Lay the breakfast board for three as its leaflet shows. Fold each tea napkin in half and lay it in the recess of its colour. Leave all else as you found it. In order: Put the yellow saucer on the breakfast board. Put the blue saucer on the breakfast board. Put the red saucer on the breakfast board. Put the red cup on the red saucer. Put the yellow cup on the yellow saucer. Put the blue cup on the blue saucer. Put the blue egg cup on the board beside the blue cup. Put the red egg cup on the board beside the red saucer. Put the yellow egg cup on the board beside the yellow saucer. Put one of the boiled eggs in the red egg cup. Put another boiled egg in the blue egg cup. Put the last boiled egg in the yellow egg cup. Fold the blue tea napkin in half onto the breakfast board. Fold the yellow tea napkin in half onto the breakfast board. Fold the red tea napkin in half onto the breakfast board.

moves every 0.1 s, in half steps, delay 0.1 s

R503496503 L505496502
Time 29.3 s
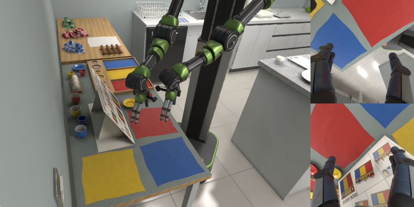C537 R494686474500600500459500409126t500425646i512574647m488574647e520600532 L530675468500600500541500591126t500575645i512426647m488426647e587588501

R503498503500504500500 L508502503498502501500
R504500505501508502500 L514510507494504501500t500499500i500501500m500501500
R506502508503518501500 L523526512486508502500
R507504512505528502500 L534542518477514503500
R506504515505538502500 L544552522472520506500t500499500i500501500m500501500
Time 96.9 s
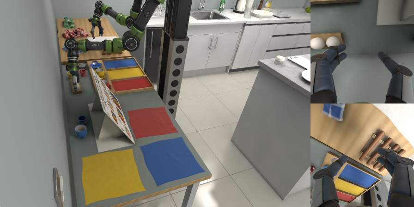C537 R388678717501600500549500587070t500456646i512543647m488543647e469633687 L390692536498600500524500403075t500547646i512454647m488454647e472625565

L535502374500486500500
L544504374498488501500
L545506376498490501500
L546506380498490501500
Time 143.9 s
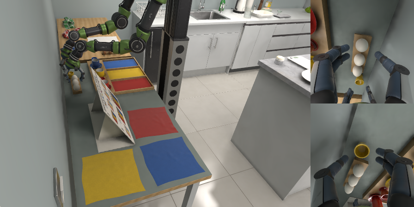C537 R358702609500600500563500577064t500458646i512540647m488540647e445625659 L381698564500600500410500456059t500539646i512462647m488463647e483630572

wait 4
L501498502
hold
hold
R503500501 L503498501
R502504499
R504514498 L503498501
R504522498t500501500i500499500m500499500
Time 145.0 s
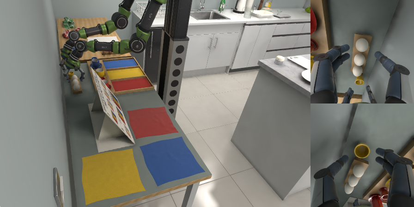C537 R358702608500600500563500577064t500458646i512540647m488540647e445624659 L381698564500600500410500456059t500539646i512462647m488463647e483630572

R504528500i500499500m500500501
R503530501i500499500m500500501
R503530501i500501500m500501500
R502526499m500500499
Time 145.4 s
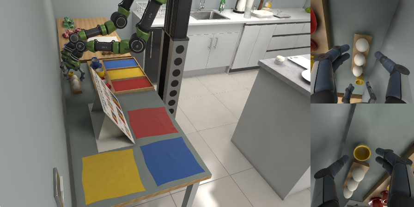C537 R358708608500600500563500577063t500459646i512539647m488540647e443624658 L381698564500600500410500456059t500539646i512462647m488463647e483630572

R501520497
R501514497
hold
hold
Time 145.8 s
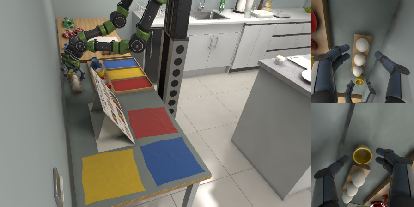C537 R358711608500600500563500577064t500459646i512540647m488540646e442623657 L381698564500600500410500456059t500539646i512462647m488463647e483630572

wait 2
Rt500508500i500492500m500492500
Rt500512500i500488500m500488500
Rt500512500i500488500m500488500
Rt500511500i500489500m500489500
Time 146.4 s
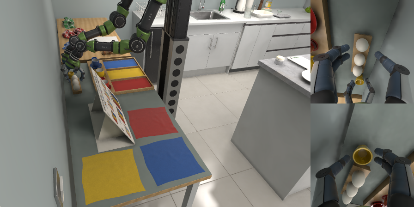C537 R358711608500600500563500577048t500467646i512532647m488532646e442623657 L381698564500600500410500456059t500539646i512462647m488463647e483630572

Rt500504499i500497500m500498500
Rt500506498i500496499m500497499
Ri500495498
Rt500507498i500493498m500494499
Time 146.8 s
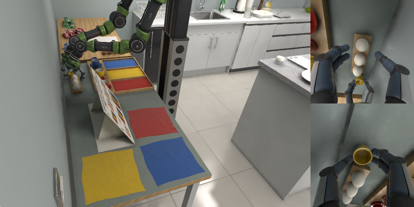C537 R358711608500600500563500577040t500472645i512529647m488528646e442623657 L381698564500600500410500456059t500539646i512462647m488463647e483630572

hold
hold
Rm500495499
hold
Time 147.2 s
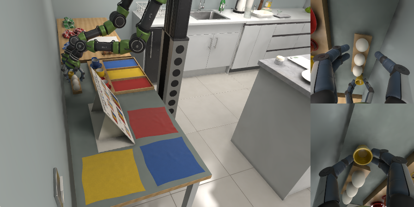C537 R358711608500600500563500577039t500472645i512529647m488528646e442623657 L381698564500600500410500456059t500539646i512462647m488463647e483630572

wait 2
R502492499
R502484499
R502470499
R502460499
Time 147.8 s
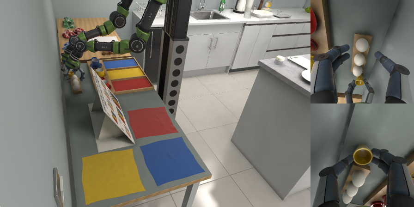C537 R358710608500600500563500577039t500472645i512529647m488528646e442623657 L381698564500600500410500456059t500539646i512462647m488463647e483630572

R503448501
R505442502
R518440505
R533444512
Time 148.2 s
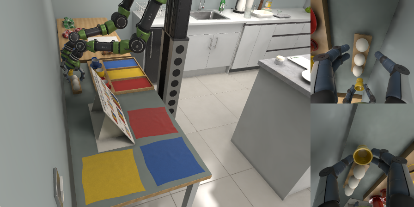C537 R358702608500600500563500577039t500472645i512529647m488528646e446625659 L381698564500600500410500456059t500539646i512462647m488463647e483630572

R557456521
R578470530499502498500
R593484534
R596490537
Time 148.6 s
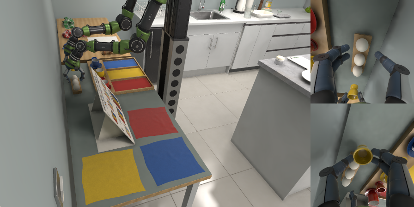C537 R365695611500600500563500577039t500472645i512529647m488528646e454629663 L381698564500600500410500456059t500539646i512462647m488463647e483630572

R598494541502502499500
R599494542502502499500
R599494542
R599494542500502500500
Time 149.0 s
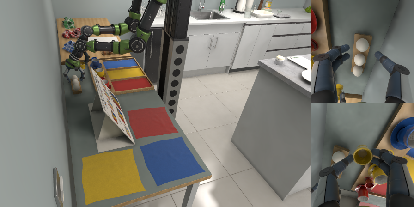C537 R383694618500600500565500576039t500472645i512529647m488528646e473634672 L381698564500600500410500456059t500539646i512462647m488463647e483630572

R595500540500502500500
R589508536
R571522528500502500500
R551532522
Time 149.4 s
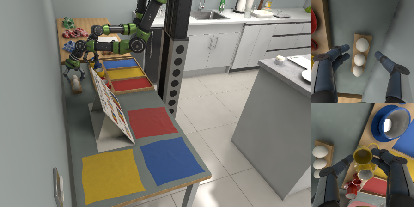C537 R398694624500600500565500576039t500472645i512529647m488528646e487635680 L381698564500600500410500456059t500539646i512462647m488463647e483630572

R532540513
R521542508
R515534504
R511524504
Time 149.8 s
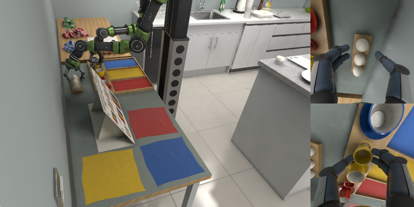C537 R404701626500600500566500575039t500472645i512529647m488528646e490634682 L381698564500600500410500456059t500539646i512462647m488463647e482629572

R508512503
R505504502
hold
hold
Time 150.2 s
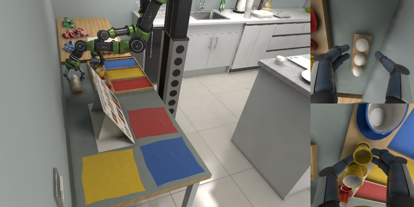C537 R405703627500600500566500575039t500472645i512529647m488528646e491634682 L381698564500600500410500456059t500539646i512462647m488463647e483630572

hold
R502500499
R503504501
R503508501
R502510504
R501512502
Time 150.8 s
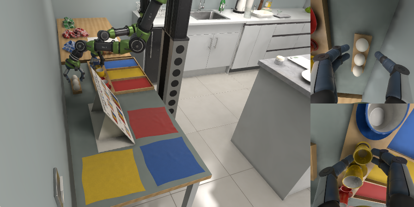C537 R405704627500600500566500575039t500472645i512529647m488528646e491634682 L381698564500600500410500456059t500539646i512462647m488463647e483630572

R503512501
R503510501
R503506501
hold
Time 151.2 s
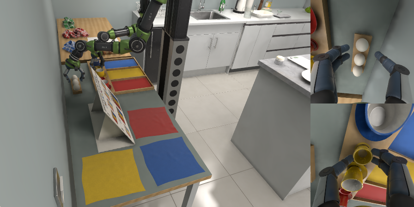C537 R405706627500600500566500575039t500472645i512529647m488528646e491634682 L381698564500600500410500456059t500539646i512462647m488463647e483630572

hold
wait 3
Rt500503499i500496499m500497499
Rt500501500i500499500m500499500
Rt500499500i500502500m500502500
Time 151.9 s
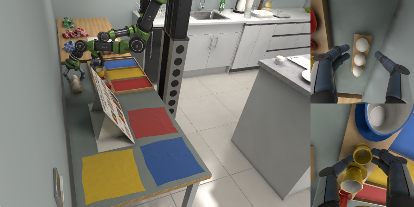C537 R405706627500600500566500575040t500471645i512529647m488528646e491634682 L381698564500600500410500456059t500539646i512462647m488463647e483630572

Rt500497500i500503500m500503500
Rt500496500i500504500m500504500
Rt500492500i500507500m500507500
Ri500505500
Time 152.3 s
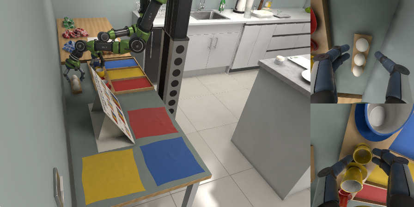C537 R405706627500600500566500575049t500467645i512533647m488532646e491634682 L381698564500600500410500456059t500539646i512462647m488463647e483630572

Rm500505500
hold
Ri500501500
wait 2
R502492499
R502482499
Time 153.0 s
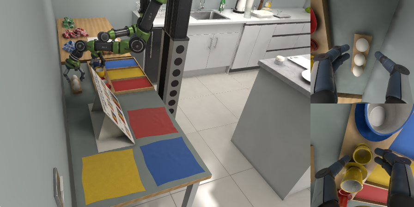C537 R405706627500600500566500575057t500462645i512537647m488537646e491634682 L381698564500600500410500456059t500539646i512462647m488463647e483630572

R503462501
R501444502
R497430499
R487426495500498500500t500498500i500502500m500502500
